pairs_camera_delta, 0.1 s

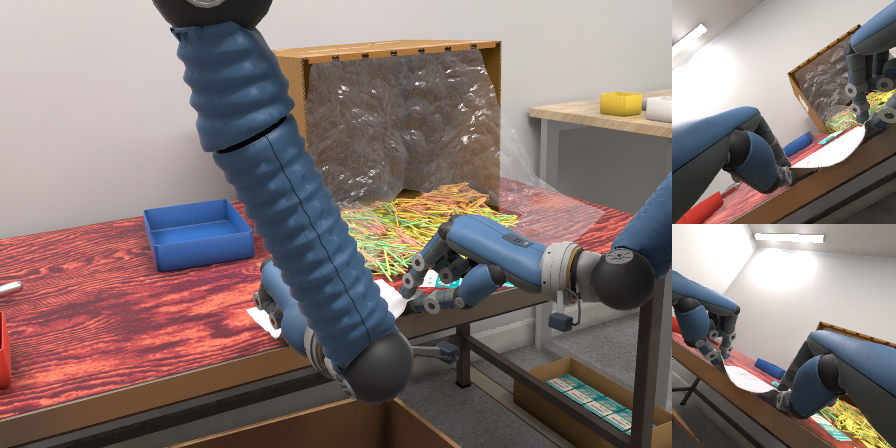R 130 110 1110, -60 54 60, -52 -83 22, 0, tips 26 60 198, 30 86 200, 11 72 101, -19 69 90. L -58 144 1030, -28 45 85, 32 88 -36, 0, tips 27 -60 199, 31 -84 201, 11 -72 101, -19 -69 90. Camera 473, -6 -96 -29

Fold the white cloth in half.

R: position x=-10 y=-39 z=+9 rotation rx=-3.5 ry=+2.4 rz=-2.9 thumb thumb_x=+1 thumb_y=+10 thumb_z=-3 index index_x=+1 index_y=-9 index_z=-3 middle middle_x=+0 middle_y=+0 middle_z=+0 ring ring_x=+0 ring_y=+0 ring_z=+0 | L: position x=-11 y=-40 z=+9 rotation rx=-4.1 ry=+0.9 rz=-2.0 thumb thumb_x=+1 thumb_y=-13 thumb_z=-4 index index_x=+2 index_y=+12 index_z=-4 middle middle_x=+0 middle_y=+0 middle_z=+0 ring ring_x=+0 ring_y=+0 ring_z=+0
